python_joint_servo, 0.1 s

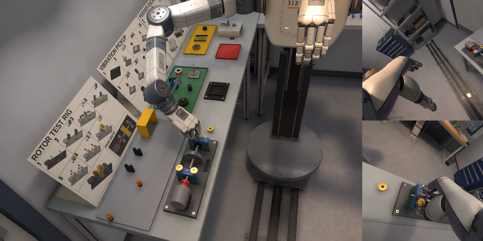R joints 86 65 -103 83 127 -58 -74, 535 -349 95, -1 -1 -100, 25 97 -1, 17, tips 15 29 124, 24 60 126, 6 62 126, -10 40 65, -21 39 59. L joints 107 12 -60 92 69 -115 70, 507 -7 487, 0 0 -100, -100 0 0, 96, tips 15 12 123, 21 -106 124, 4 -106 125, -13 -107 122, -28 -104 102. Torso joints 750. Base. Camera 1190 -37 948, -61 -32 -73, -30 94 -16
right.servo_j([1.498, 1.143, -1.799, 1.448, 2.217, -1.009, -1.288])
right.gripper.move(0.017)
right.move_thumb(0.015, 0.029, 0.124)
right.move_index(0.024, 0.060, 0.126)
right.move_middle(0.006, 0.062, 0.126)
right.move_ring(-0.010, 0.040, 0.065)
right.move_little(-0.021, 0.039, 0.059)
left.servo_j([1.867, 0.205, -1.040, 1.606, 1.209, -2.011, 1.227])
left.gripper.move(0.096)
left.move_thumb(0.015, 0.012, 0.123)
left.move_index(0.021, -0.106, 0.124)
left.move_middle(0.004, -0.106, 0.125)
left.move_ring(-0.013, -0.107, 0.122)
left.move_little(-0.028, -0.104, 0.102)
torso.move(0.750)
base.move(0.000, 0.000, 0.000)

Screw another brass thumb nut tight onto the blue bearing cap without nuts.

right.servo_j([1.549, 1.244, -1.870, 1.642, 1.982, -0.720, -0.751])
right.gripper.move(0.000)
right.move_thumb(0.019, 0.062, 0.109)
right.move_index(0.021, 0.042, 0.118)
right.move_middle(0.005, 0.044, 0.117)
right.move_ring(-0.010, 0.040, 0.063)
right.move_little(-0.021, 0.039, 0.056)
left.servo_j([1.867, 0.203, -1.042, 1.603, 1.207, -2.010, 1.225])
